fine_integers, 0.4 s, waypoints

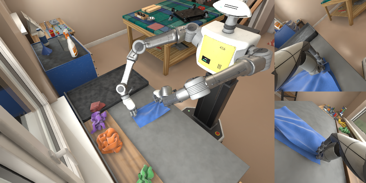R 655 -235 19, 0 5 -100, 8 100 5, 3, tips 17 44 135, 25 61 137, 6 65 135, -11 56 132. L 408 -209 19, 0 1 -100, 8 100 1, 1, tips 16 -35 134, 23 -52 135, 7 -53 136, -12 -52 131. Base. Camera 1027 448 1061, -37 -59 -72, -81 59 -7
65466,-23466,1905,1204,31369,746,265,1739,4429,13533,2538,6096,13671,614,6531,13512,-1110,5624,13167,40790,-20930,1946,1262,31379,164,140,1604,-3524,13405,2344,-5219,13505,667,-5350,13635,-1155,-5184,13128,0,0,0

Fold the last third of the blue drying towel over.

65454,-23357,3474,1205,31370,686,0,2029,6866,12535,2230,4492,13064,586,5967,13298,-1109,5732,13166,40872,-20610,3469,1244,31378,168,0,1779,-5666,12698,2121,-3960,12956,616,-4512,13206,-1155,-5162,13121,33,-1,-2
